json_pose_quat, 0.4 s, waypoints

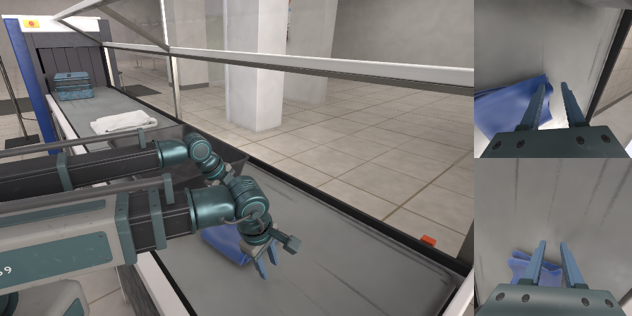R 320 -618 38, 26 -20 -94, -77 55 -33, 30. L 548 -519 58, 29 -42 -86, 73 -49 48, 33. Camera -139 -611 529, 90 13 -42, 13 -99 -1
{"right": {"position": [0.320, -0.618, 0.038], "rotation": [0.073, -0.448, 0.878, -0.149], "gripper": 0.030}, "left": {"position": [0.548, -0.519, 0.058], "rotation": [0.262, 0.861, 0.434, 0.037], "gripper": 0.033}}

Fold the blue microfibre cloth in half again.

{"right": {"position": [0.319, -0.618, 0.037]}, "left": {"position": [0.533, -0.540, 0.041], "rotation": [0.185, 0.878, 0.442, -0.003], "gripper": 0.034}}
